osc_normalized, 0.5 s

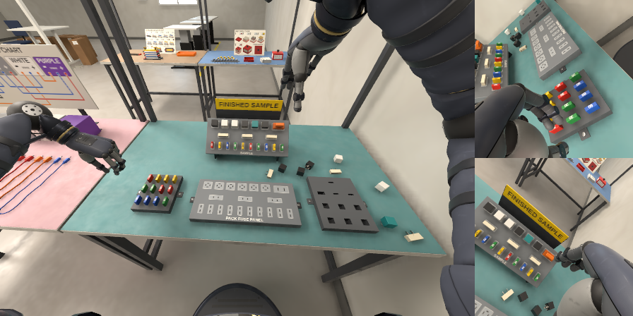R 494 -123 399, 0 0 -100, 100 0 0, 96, tips 15 -12 123, 21 106 124, 4 106 125, -13 107 122, -28 104 102. L 479 424 147, 0 0 -100, 0 100 0, 22, tips 15 -28 124, 24 -65 126, 6 -66 125, -10 -40 66, -22 -39 60. Base. Head 0 45. Camera 131 1 553, 71 0 -71, 0 -100 0

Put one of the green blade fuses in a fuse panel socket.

[0.000, 0.000, 0.000, 0.000, 0.000, 0.000, -1.00, 0.000, 0.000, 0.000, 0.000, 0.000, 0.000, 0.000, 0.000, 0.000, 0.000, 0.000, 0.000, 0.000, 0.000, 0.000, -0.011, -0.052, -0.080, 0.002, 0.001, -0.007, 0.53, 0.000, 0.000, 0.000, 0.000, 0.000, 0.000, 0.000, 0.000, 0.000, 0.000, 0.000, 0.000, 0.000, 0.000, 0.000, 0.000, 0.000, 0.000, 0.000, 0.000]
